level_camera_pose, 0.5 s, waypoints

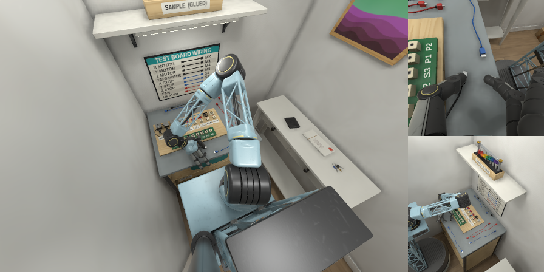R -3 868 436, 66 74 10, 15 -1 -99, 38, tips 0 -34 176, 30 123 159, 0 28 178, -30 125 157. Base. Camera 899, 0 84 54, 100 0 0
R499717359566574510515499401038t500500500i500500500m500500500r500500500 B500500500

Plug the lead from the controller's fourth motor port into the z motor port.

R500718356566575509517497402000t500524492i500494505m500468487r500493506
